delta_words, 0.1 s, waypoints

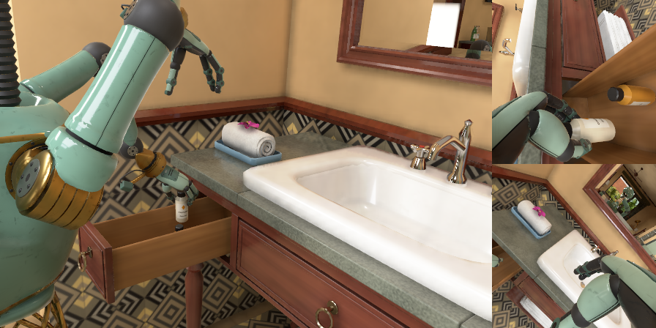R -93 149 847, 0 100 0, 80 0 60, 81, tips 13 -10 103, 18 89 104, 3 90 105. L -144 478 1065, 8 87 49, -99 1 15, 25, tips 12 -21 104, 18 -59 105, 3 -57 105. Camera 607, 2 33 94, 100 -5 0

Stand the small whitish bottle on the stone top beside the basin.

R right 0 tipaway 0 L left 4 up 26 near 4 tipaway 0 close 15t502487497i500510498m500503499
